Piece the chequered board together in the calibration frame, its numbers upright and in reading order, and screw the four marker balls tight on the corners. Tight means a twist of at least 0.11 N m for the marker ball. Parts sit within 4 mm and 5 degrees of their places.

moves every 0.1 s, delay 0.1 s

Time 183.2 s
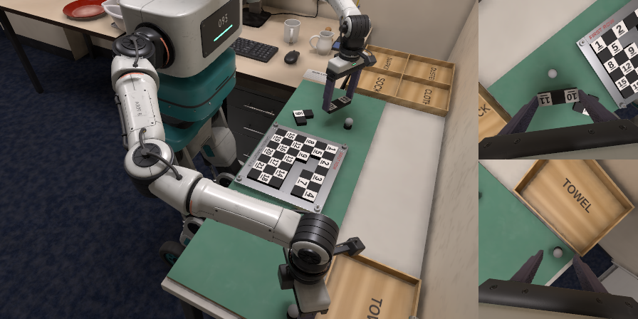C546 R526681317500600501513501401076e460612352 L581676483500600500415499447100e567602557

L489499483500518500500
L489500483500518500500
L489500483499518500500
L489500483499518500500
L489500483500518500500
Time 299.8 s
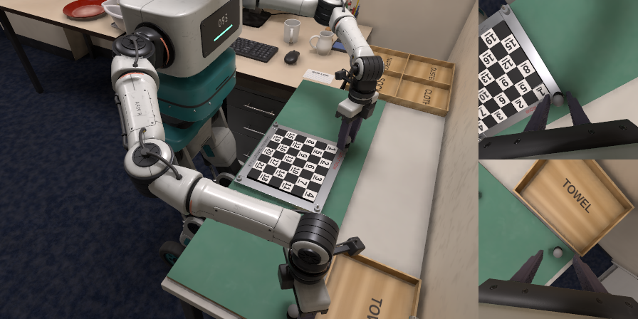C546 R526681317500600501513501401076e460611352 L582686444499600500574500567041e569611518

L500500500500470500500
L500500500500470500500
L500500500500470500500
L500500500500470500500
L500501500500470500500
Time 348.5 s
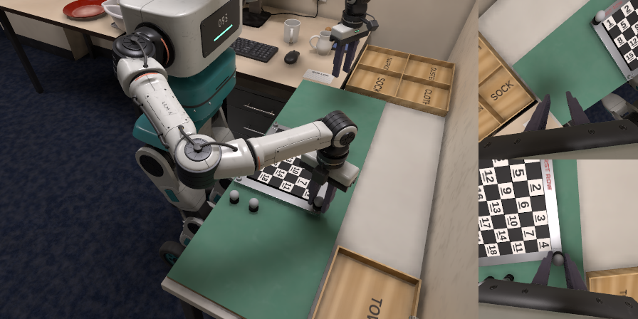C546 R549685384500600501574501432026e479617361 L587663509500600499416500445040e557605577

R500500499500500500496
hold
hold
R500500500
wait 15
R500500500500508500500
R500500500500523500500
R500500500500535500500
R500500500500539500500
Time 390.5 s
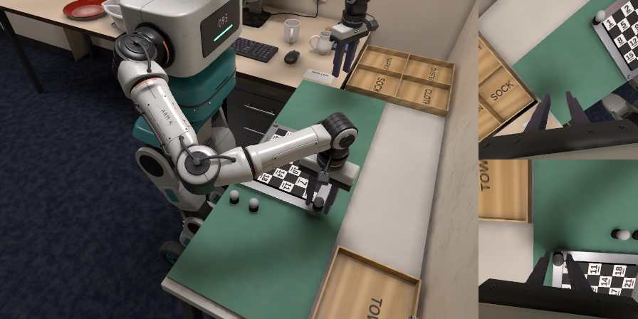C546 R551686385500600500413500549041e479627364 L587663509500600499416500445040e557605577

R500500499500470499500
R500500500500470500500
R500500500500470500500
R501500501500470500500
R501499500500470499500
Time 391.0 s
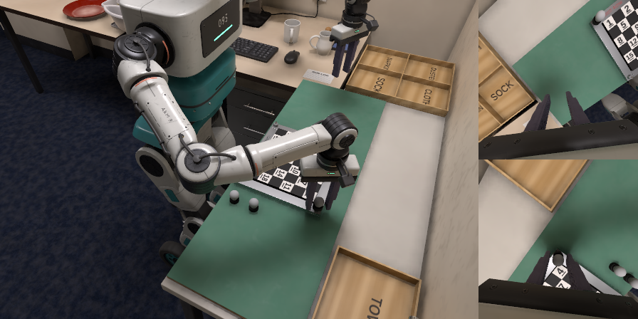C546 R551686386501600500400501493041e478624363 L587663509500600499416500445040e557605577

R500500500500470499500
R499500500500470500500
R500500500500470500500
R500500500500470500500
R500500500500470500500
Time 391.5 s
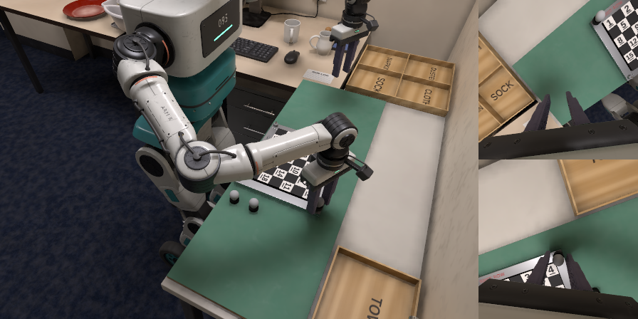C546 R550686386501600501424502435041e479622362 L587663509500600499416500445040e557605577

R500500500500470500500
R500500500500470500500
R500500500500470499500
R500500499500470499500
R500500499500470500500
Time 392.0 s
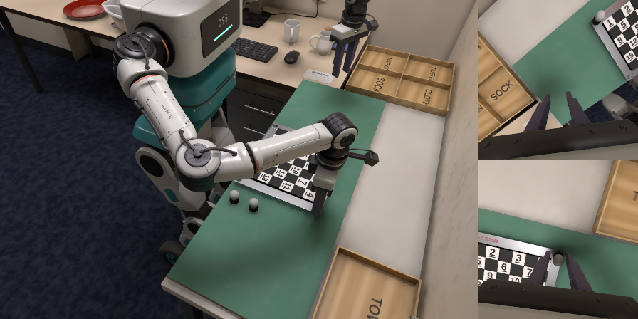C546 R549686385501600502472502404041e478621362 L587663509500600499416500445040e557605577

R500500500500470500500
R500500500500470500500
R500500500500470500500
R500500500500470500500
R500500500500470500500
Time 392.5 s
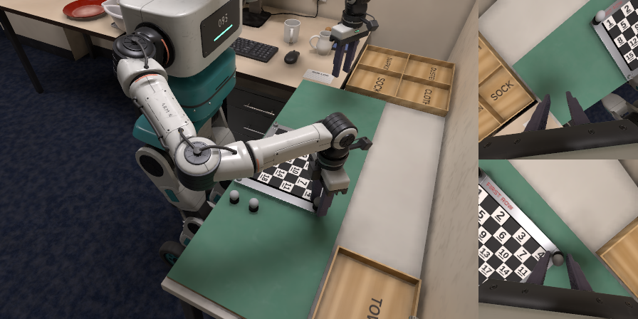C546 R549686384500600502529502404041e479619361 L587663509500600499416500445040e557605577

R500499500500470500500
R500500500500470500500
R500500500501476500500
R500500500501488500500
hold
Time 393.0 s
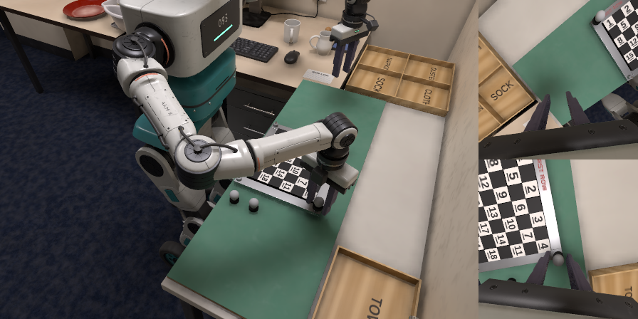C546 R549686384499600502572502431041e479618361 L587663509500600499416500445040e557605577

hold
hold
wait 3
R500500500500500500496
hold
hold
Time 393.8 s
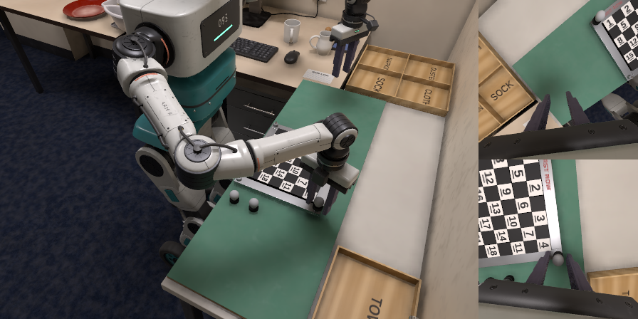C546 R549686384499600502573502431037e479618361 L587663509500600499416500445040e557605577

R500500500500500500496
hold
R500500500500500500496
hold
R500500500500500500496
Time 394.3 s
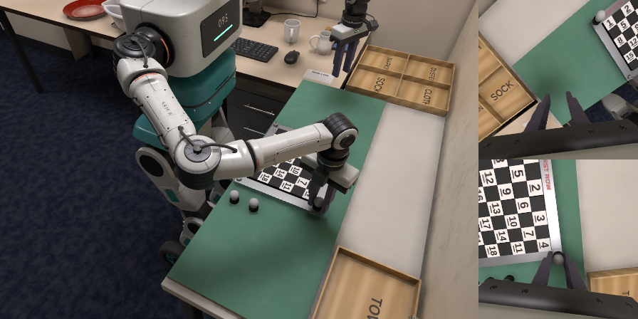C546 R549686384499600502573502431029e479618361 L587663509500600499416500445040e557605577

hold
R500500500500500500496
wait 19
R500500500500503500500
R500500500500509500500
R500500500500513500500
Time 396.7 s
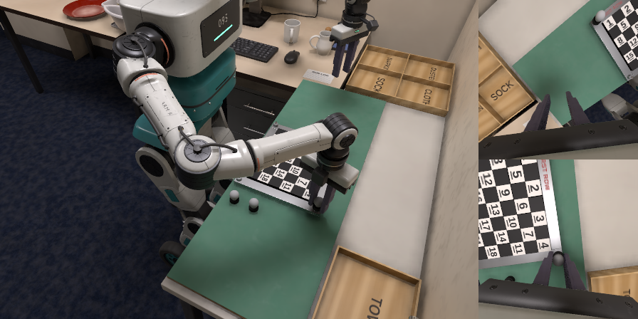C546 R549686384499600502568502427026e479618361 L587663509500600499416500445040e557605577

R500500500500515500500
R500500500500515500500
R500500500500515500500
R500500500500515500500
R500500500500515500500
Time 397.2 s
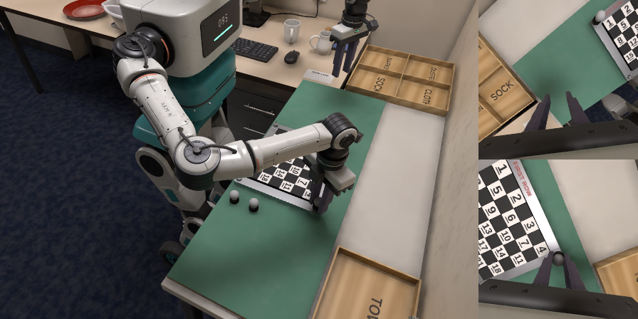C546 R549686384500600502544502410026e479619361 L587663509500600499416500445040e557605577

R500500500500515500500
R500500500500515500500
R500500500500515500500
R500500500500515500500
R500500500500515500500
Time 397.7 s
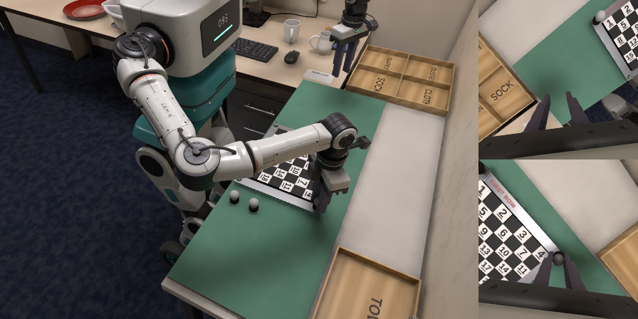C546 R549686385501600502517502401026e478620361 L587663509500600499416500445040e557605577

R500500500500515500500
R500500500500515501500
R500500500500515501500
R500500500500515500500
R500500500500514500500
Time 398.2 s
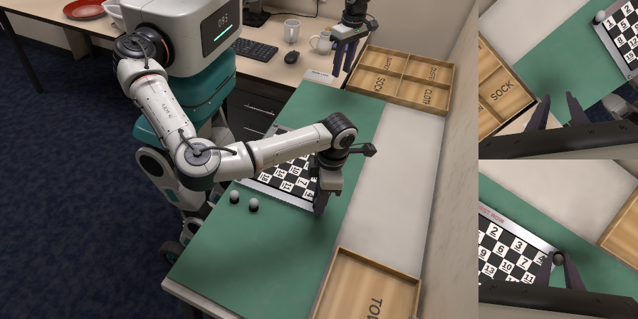C546 R549686385501600502487502401026e479620362 L587663509500600499416500445040e557605577

R500500500500512500500
hold
hold
R500500500500502500500
R500500500500514500500
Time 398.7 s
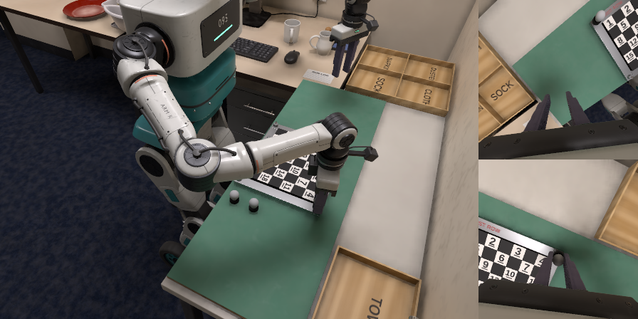C546 R549686385501600502476502403026e479621362 L587663509500600499416500445040e557605577

R500500500500528500500
R500500500500535500500
R500500500500536500500
R500500500500536501500
R500500500500536501500
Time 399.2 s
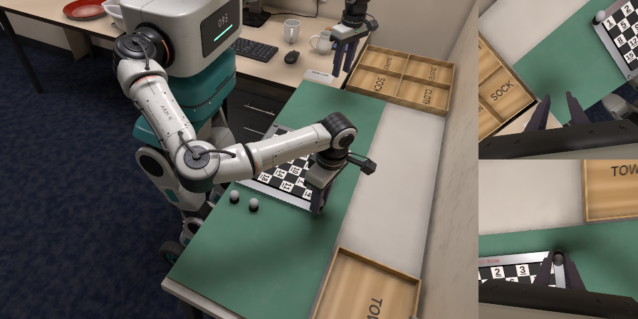C546 R550686386501600501424502436026e478623362 L587663509500600499416500445040e557605577

R500500500500536500500
R500500500500536500500
R500500500500537501500
R500500500500537501500
R500500500500536500500
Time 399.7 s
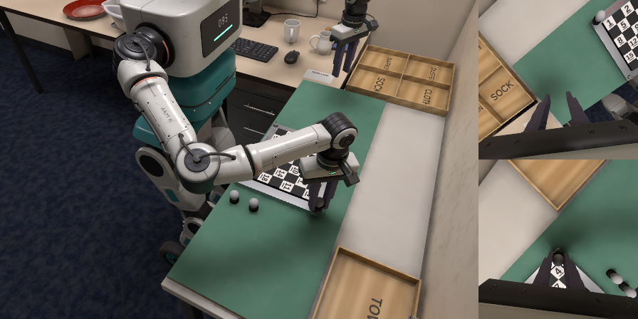C546 R551686386501600500400501493026e478624363 L587663509500600499416500445040e557605577

R500500500500536500500
R500500500500536501500
R500500500500536501500
R500500500500535500500
R500500500501522500500
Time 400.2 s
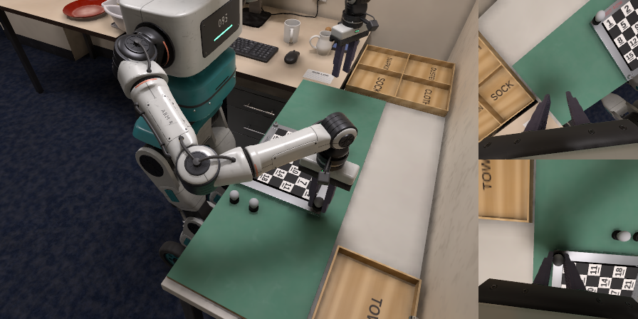C546 R551686385501600499423501563026e478627364 L587663509500600499416500445040e557605577

R500500500501508500500
hold
hold
R500500500500500500515
hold
hold
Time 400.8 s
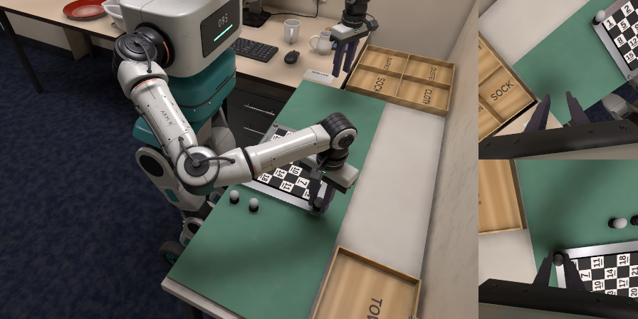C546 R551686385501600500427501569026e478628364 L587663509500600499416500445040e557605577

hold
hold
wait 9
R500500500500494500500
R500500500500482500500
R500500500500473500500
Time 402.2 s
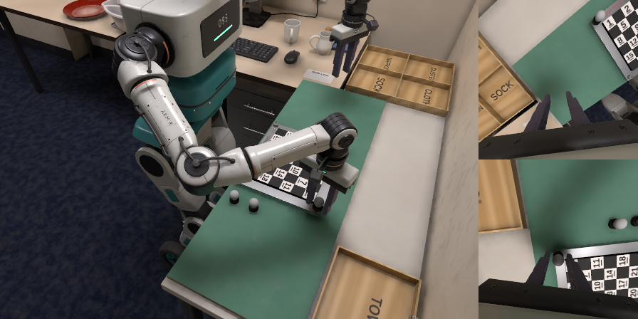C546 R551686385501600500425501566041e478627364 L587663509500600499416500445040e557605577

R500500500500470500500
R500500500500470499500
R500500500500470499500
R500500500500470500500
R500500500500470500500
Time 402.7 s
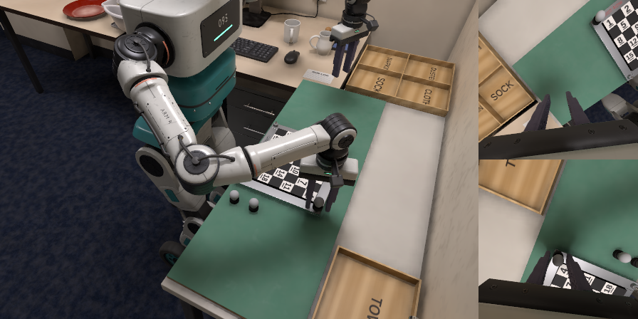C546 R551686385502600500401502511041e478625363 L586663509500600499416500445040e557605577

R500500500500470500500
R500499499500470500500
R500499500500470499500
R500500501500470499500
R500500501500470500500
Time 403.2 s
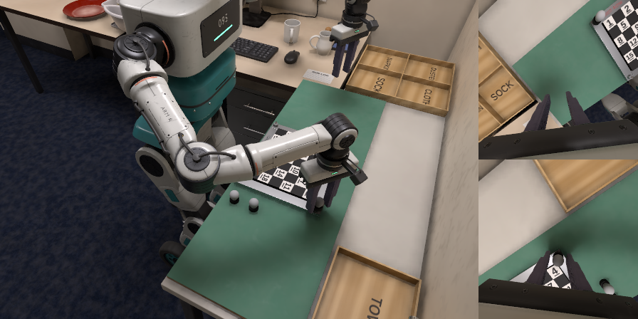C546 R550686385502600501408502460041e478623363 L587663509500600499416500445040e557605577

R500500500500470500500
R500500500500470500500
R500500499500470500500
R500500500500470500500
R500500500500470500500
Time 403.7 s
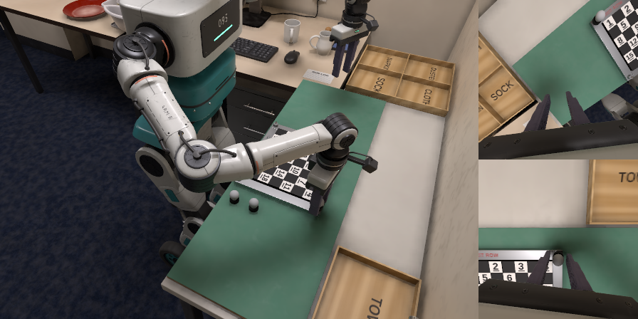C546 R550686385501600502445502416041e479622362 L587663509500600499416500445040e557605577

R500500500500470499500
R500500500500470499500
R500500500500470500500
R500500500500470500500
R500500500500470500500
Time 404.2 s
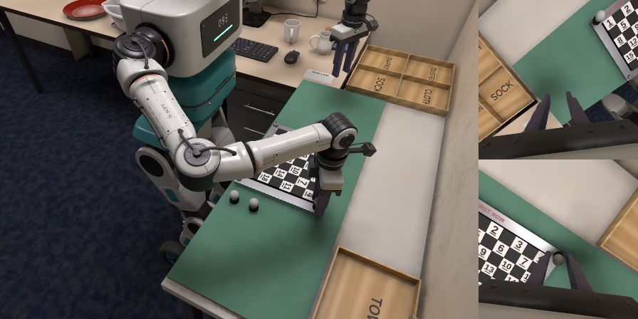C546 R549686385500600502506502400041e479620362 L587663509500600499416500445040e557605577

R500500500500470500500
R500500500501470500500
R500500500500470500500
R500500499500470500500
R500500500500475500500
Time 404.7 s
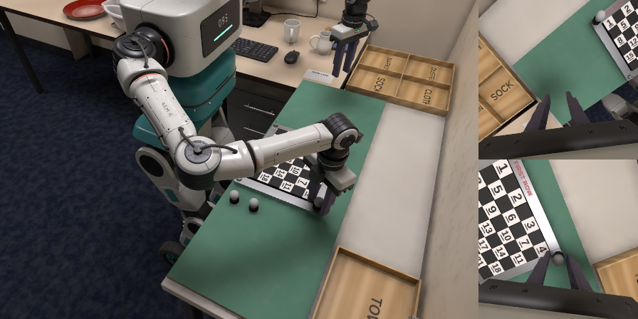C546 R549686384499600502560502420041e479618361 L587663509500600499416500445040e557605577

R500500500500488500500
hold
R500500500500500500500
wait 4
R500500500500500500496
hold
hold
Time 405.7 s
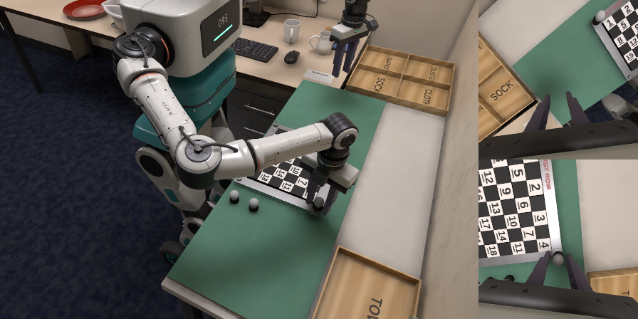C546 R549686384499600502573502431041e479618361 L587663509500600499416500445040e557605577

R500500500500500500496
hold
R500500500500500500496
hold
R500500500500500500496
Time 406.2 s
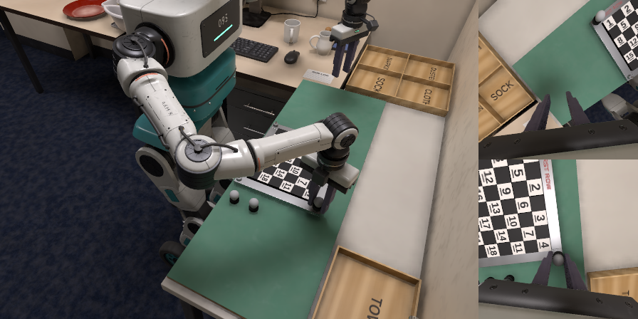C546 R549686384499600502573502431029e479618361 L587663509500600499416500445040e557605577

hold
R500500500500500500496
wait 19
R500500500500508500500
R500500500500523500500
R500500500500535500500
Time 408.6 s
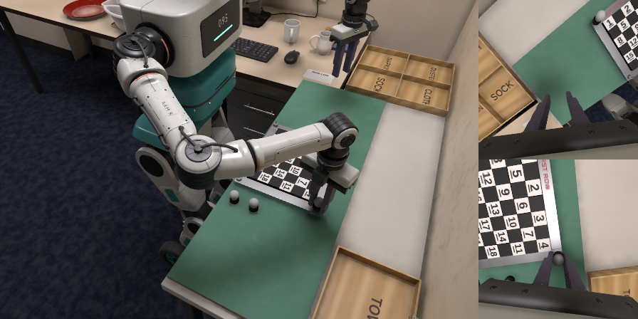C546 R549686384499600502569502428026e479618361 L587663509500600499416500445040e557605577

R500500500500539500500
R500500500500539500500
R500500500500538500500
R500500500500538500500
R500500500500539500500
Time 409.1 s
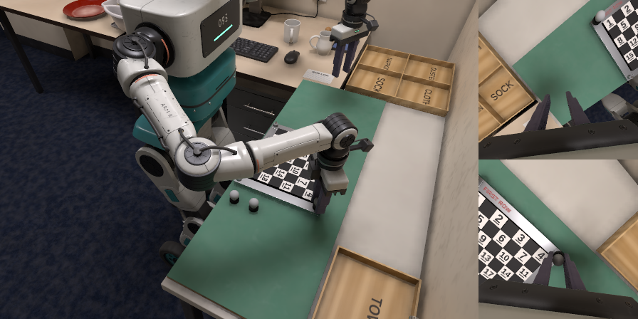C546 R549686385500600502506502400026e479620362 L587663509500600499416500445040e557605577

R500500500500539500500
R500500500501539500500
R500500500501539501500
R500500500500539501500
R500500500500539500500
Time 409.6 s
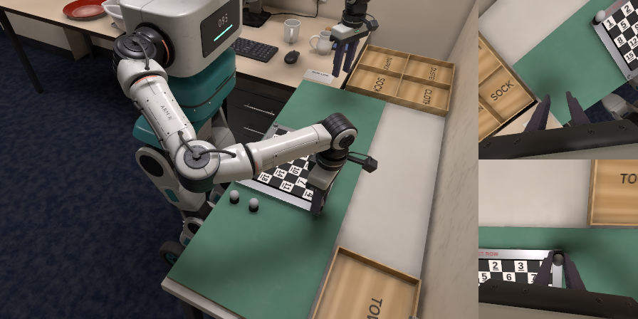C546 R550686385501600502431502428026e478623362 L587663509500600499416500445040e557605577

R500500500500539500500
R500500500500539500500
R500500500500539500500
R500500500500539501500
R500500500500539501500
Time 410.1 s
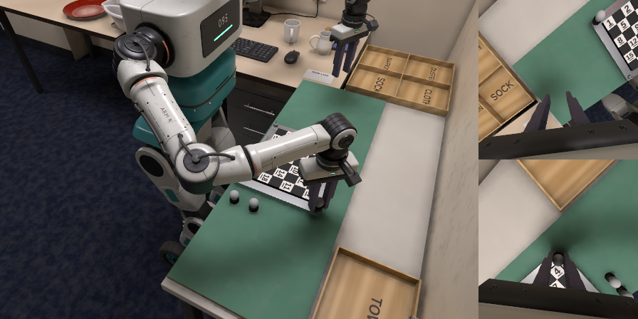C546 R551686386502600501401502487026e478625363 L587663509500600499416500445040e557605577

R500500500500539501500
R500500500500539500500
R500500500500539500500
R500500500501531501500
R500500500500515500500
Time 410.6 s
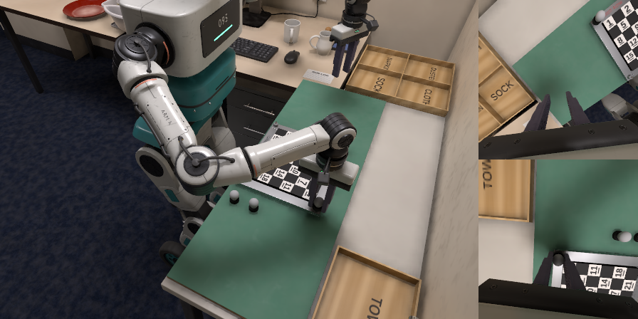C546 R551686385501600499422501563026e478628364 L587663509500600499416500445040e557605577

R500500500500504500500
hold
hold
R500500500500500500515
hold
hold
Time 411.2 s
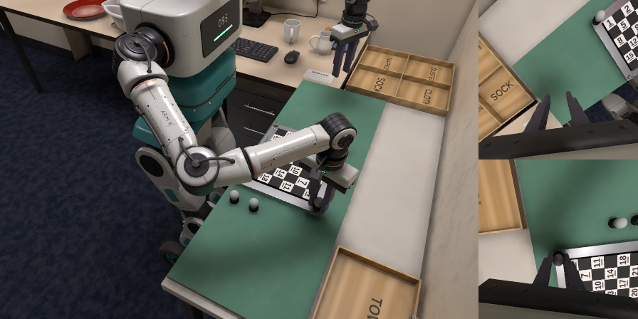C546 R551686385501600499428501569029e478628364 L587663509500600499416500445040e557605577

hold
hold
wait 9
R500500500500494500500
R500500500500482500500
R500500500500473500500
